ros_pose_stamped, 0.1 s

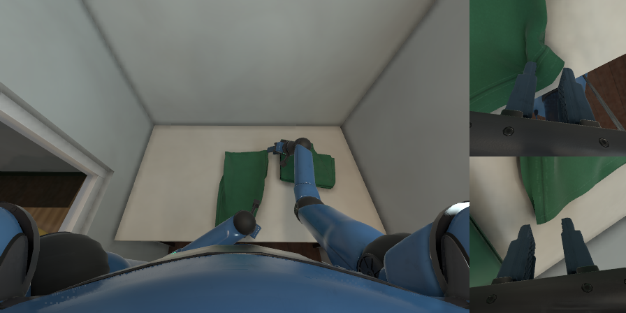R 655 -213 73, 42 42 -80, 1 88 47, 33. L 246 -67 71, 11 -16 -98, -61 -79 6, 28. Base. Head 0 57. Camera 100 0 879, 54 0 -84, 0 -100 0
right_pose: {position: {x: 0.6550, y: -0.2135, z: 0.0729}, orientation: {x: 0.055, y: 0.947, z: 0.235, w: 0.210}}
right_gripper: {position: 0.0327}
left_pose: {position: {x: 0.2462, y: -0.0671, z: 0.0714}, orientation: {x: 0.942, y: -0.321, z: 0.078, w: 0.057}}
left_gripper: {position: 0.0280}
base: {forward: 0.0000, left: 0.0000, turn_left: 0.000}
head: {pan: -0.001, tilt: 0.999}

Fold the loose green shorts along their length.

right_pose: {position: {x: 0.6442, y: -0.2246, z: 0.1056}, orientation: {x: 0.055, y: 0.947, z: 0.236, w: 0.210}}
left_pose: {position: {x: 0.2454, y: -0.0582, z: 0.1011}, orientation: {x: 0.942, y: -0.322, z: 0.077, w: 0.056}}
base: {forward: -0.0001, left: -0.0002, turn_left: 0.000}
head: {pan: -0.002, tilt: 0.999}
